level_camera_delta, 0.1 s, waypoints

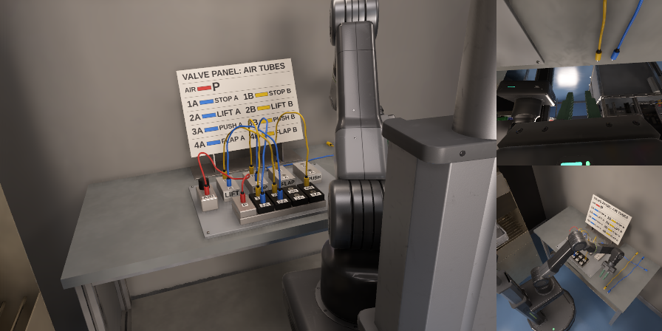R 381 402 971, 20 71 -67, 95 2 31, 22. Base. Camera 523, -3 38 92, 100 7 0

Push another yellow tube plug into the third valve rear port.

R545558514493493496500 B500501500
